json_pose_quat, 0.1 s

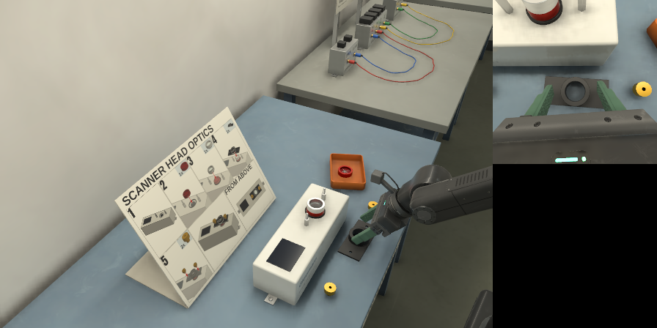R 464 21 845, 56 12 -82, 21 -98 0, 73. Base. Camera 196 796 1666, 50 -61 -62, -79 -62 -3
{"arm": {"position": [0.464, 0.021, 0.845], "rotation": [0.033, -0.949, -0.101, -0.296], "gripper": 0.073}, "base": [0.000, 0.000, 0.000]}

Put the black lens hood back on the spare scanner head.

{"arm": {"position": [0.464, 0.021, 0.829], "rotation": [0.033, -0.948, -0.101, -0.300], "gripper": 0.074}}
